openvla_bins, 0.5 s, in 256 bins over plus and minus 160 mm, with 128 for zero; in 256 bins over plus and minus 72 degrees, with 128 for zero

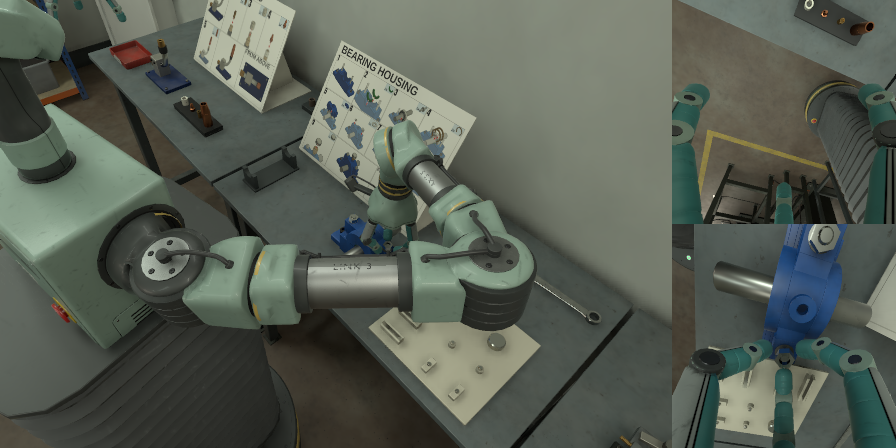R 103 39 896, 0 67 75, 90 -32 29, 27, tips 0 -21 146, 18 11 147, -19 11 147. L -586 -485 1057, 0 67 74, 100 -3 3, 142, tips 0 82 147, 71 -41 147, -71 -41 147. Base. Camera 792, 0 -67 -75

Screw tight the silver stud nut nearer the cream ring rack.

128 128 128 128 126 126 45 128 129 128 126 127 128 130 127 128 128 128 128 128 128 128 255 128 128 128 128 128 128 128 128 128 128 128 128
